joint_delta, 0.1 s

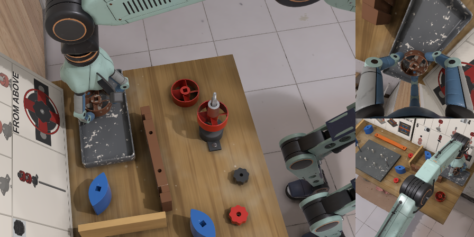R joints 6 49 47 1 74 -4, 642 -68 900, 0 0 -100, 100 -3 0, 52, tips 0 -34 146, 28 16 146, -31 17 146. Torso joints 206. Base. Camera 590 464 1684, -10 -50 -86, -97 22 -1

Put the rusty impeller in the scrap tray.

R500503505500492500485t499516495i482490493m521486491 B500500500
